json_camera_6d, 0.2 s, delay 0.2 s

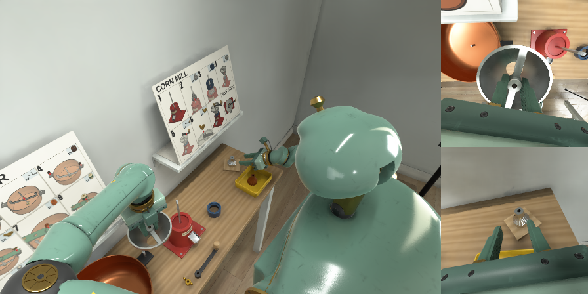R 112 60 1242, -75 8 66, 51 -57 65, 44. L -202 232 753, -1 75 66, 75 -43 50, 22. Base. Camera 954, 0 -75 -66
{"right": {"position": [0.112, 0.060, 1.242], "rotation": [-0.427, -0.820, -0.380, 0.508, -0.565, 0.649], "gripper": 0.044}, "left": {"position": [-0.202, 0.232, 0.753], "rotation": [-0.659, -0.505, 0.558, 0.752, -0.431, 0.498], "gripper": 0.022}, "base": [0.000, 0.000, 0.000]}

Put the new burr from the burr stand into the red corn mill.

{"right": {"position": [0.096, 0.044, 1.261], "rotation": [-0.427, -0.820, -0.380, 0.510, -0.566, 0.648], "gripper": 0.044}, "left": {"position": [-0.202, 0.231, 0.752], "rotation": [-0.659, -0.505, 0.558, 0.752, -0.431, 0.498], "gripper": 0.000}, "base": [0.000, 0.000, 0.000]}
